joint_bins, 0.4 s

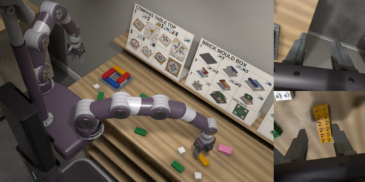R joints 48 67 13 47 0 54 59, 431 -594 69, 0 0 -100, 96 -29 0, 48. L joints 22 20 35 98 0 27 -11, 394 320 132, 0 0 -100, -19 98 0, 48. Torso joints 805. Base. Camera -408 -893 1448, 49 44 -75, 68 -73 2

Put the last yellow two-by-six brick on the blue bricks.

128 145 122 115 128 130 128 140 128 128 128 128 128 128 128 132 128 128 128 128
